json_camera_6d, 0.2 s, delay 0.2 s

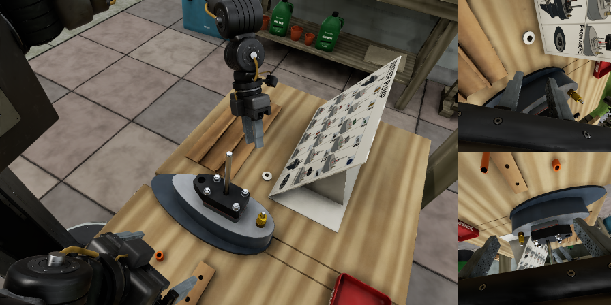R -110 175 465, 31 15 94, -80 -49 35, 110. L 63 -30 724, 15 91 39, 46 29 -84, 34. Base. Camera 1468, 5 -63 -77
{"right": {"position": [-0.110, 0.175, 0.465], "rotation": [-0.514, 0.857, 0.029, -0.799, -0.492, 0.345], "gripper": 0.110}, "left": {"position": [0.063, -0.030, 0.724], "rotation": [0.877, -0.302, 0.373, 0.458, 0.289, -0.841], "gripper": 0.034}, "base": [0.000, 0.000, 0.000]}

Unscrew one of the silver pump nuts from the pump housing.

{"right": {"position": [-0.110, 0.175, 0.465], "rotation": [-0.514, 0.857, 0.029, -0.800, -0.492, 0.345], "gripper": 0.110}, "left": {"position": [0.054, -0.042, 0.712], "rotation": [0.980, -0.161, 0.113, 0.168, 0.388, -0.906], "gripper": 0.031}, "base": [0.000, 0.000, 0.000]}
